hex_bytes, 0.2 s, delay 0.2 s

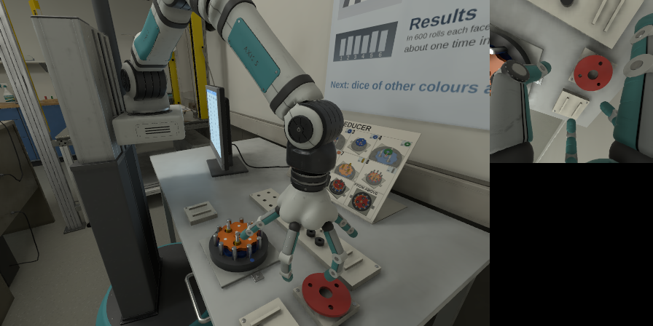R 103 325 338, 0 100 0, 0 0 -100, 106, tips 0 -61 146, 113 -37 129, 36 49 146, -36 49 146, -112 -36 129. Base. Camera 436, -1 37 93, 100 3 0

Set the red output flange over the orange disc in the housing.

8BF86C87A7FE81573553B800800800800800800800800800800800800800800800800800800
